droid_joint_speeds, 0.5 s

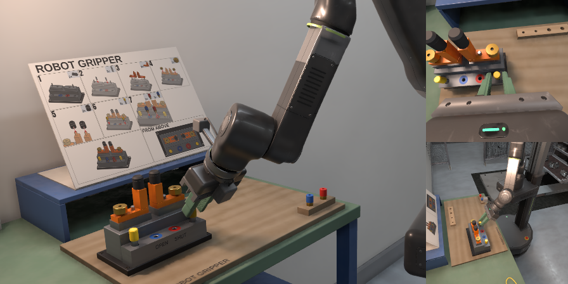R joints -42 45 109 -88 32 -43, 528 261 947, 63 -15 -76, -24 -97 0, 23. Torso joints 515. Base. Camera -28 998 1308, 55 -80 -25, -83 -55 -6

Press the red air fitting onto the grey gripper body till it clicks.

[-0.12, -0.26, 0.19, 0.45, 0.18, -0.09, 0.63, 0.000, 0.000, 0.000, 0.000]
